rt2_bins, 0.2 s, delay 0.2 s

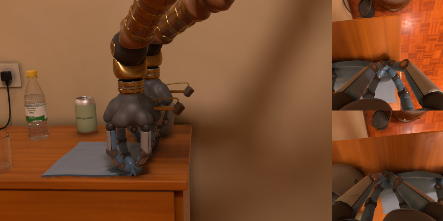R 597 -311 22, 0 1 -100, 77 64 1, 5, tips 0 -7 181, 6 5 182, -3 18 175, -13 1 176. L 615 -125 20, 1 0 -100, -64 76 0, 14, tips 0 11 179, 5 -2 179, 1 -23 177, -16 -3 178. Camera 456 726 369, 9 -97 -24, -100 -9 -3

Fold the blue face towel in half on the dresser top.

0 123 132 150 128 122 130 255 128 128 128 128 128 128 128 128 128 128 128 128 122 132 151 128 121 130 255 128 128 128 128 128 128 128 128 128 128 128 128
